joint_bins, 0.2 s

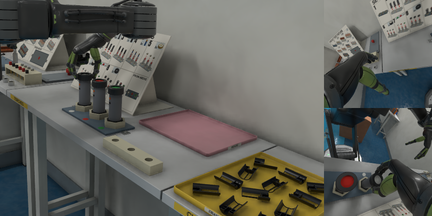R joints 90 35 -93 83 127 -82 -84, 449 -109 127, 0 0 -100, -62 79 0, 41, tips 15 19 124, 24 74 125, 6 76 125, -10 40 64, -21 39 57. L joints 87 67 -77 140 62 -86 72, 391 217 181, 0 -1 -100, -100 0 0, 96, tips 15 12 123, 21 -106 124, 4 -106 125, -13 -107 122, -28 -104 102. Torso joints 380. Base. Camera -523 -881 422, 85 42 -31, 46 -88 7

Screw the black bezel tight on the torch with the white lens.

130 137 124 139 127 147 150 68 128 128 128 128 128 128 128 128 128 128 128 126 129 128 127 127 128 128 128 127 128 128 255 128 128 128 128 128 128 128 128 128 128 128 128 128 128 128 129 128 128 128
